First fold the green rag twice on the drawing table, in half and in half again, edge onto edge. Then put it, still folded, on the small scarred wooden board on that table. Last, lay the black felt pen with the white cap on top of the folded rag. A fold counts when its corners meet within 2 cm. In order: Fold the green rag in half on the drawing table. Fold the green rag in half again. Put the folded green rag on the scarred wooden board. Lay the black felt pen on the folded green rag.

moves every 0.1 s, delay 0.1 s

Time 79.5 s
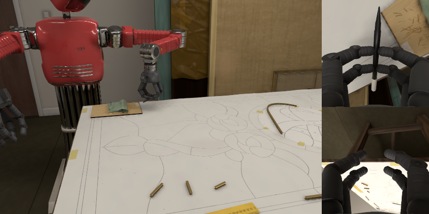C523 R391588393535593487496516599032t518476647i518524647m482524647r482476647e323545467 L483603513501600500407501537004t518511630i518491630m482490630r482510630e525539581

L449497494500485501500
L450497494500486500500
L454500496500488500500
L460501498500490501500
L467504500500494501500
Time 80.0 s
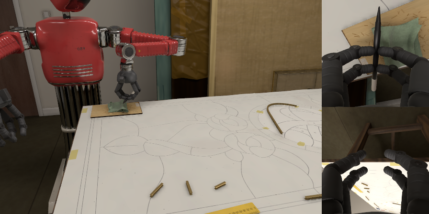C523 R391588393535593487496516599032t518476647i518524647m482524647r482476647e323545467 L456603510500600500401500513004t518511630i518491630m482490630r482510630e521546557

L473506501500497501500
L476508502e489508477
L480508502
L488504502
hold
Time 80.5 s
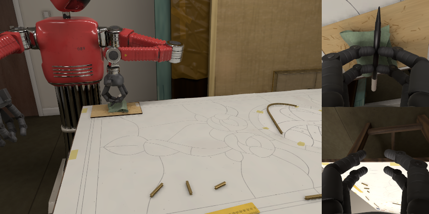C523 R391588393535593487496516599032t518476647i518524647m482524647r482476647e323545467 L444606510500600500400499509004t518511630i518491630m482490630r482510630e517550547

hold
hold
hold
hold
L498504501499500499500
L497509501
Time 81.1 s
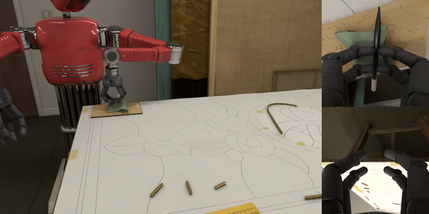C523 R391588393535593487496516599032t518476647i518524647m482524647r482476647e323545467 L443607510499600500400499509004t518511630i518491630m482490630r482510630e517550546

L496510501500500499500m500507496
L497508501
L497507501
L497506501t500496498i500507496m500508496r500492496
L498504501
